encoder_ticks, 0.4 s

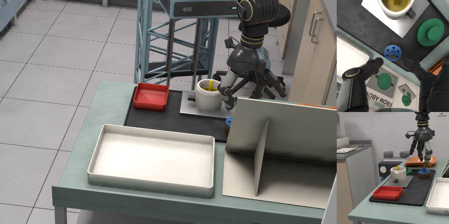R joints 33 47 42 88 -35 60 -85, 799 -85 121, 0 0 -100, -23 97 0, 49, tips 0 -37 176, 30 125 157, 0 35 178, -30 125 157. Torso joints 490. Camera 2030 -696 920, -80 26 -54, 26 96 8
2428,2577,2530,3044,1653,2729,1077,49,0,-37,176,30,125,157,0,35,178,-30,125,157,490

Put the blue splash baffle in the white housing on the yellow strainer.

2418,2602,2511,3051,1637,2696,1087,25,0,-22,176,30,125,157,0,22,178,-30,125,157,490
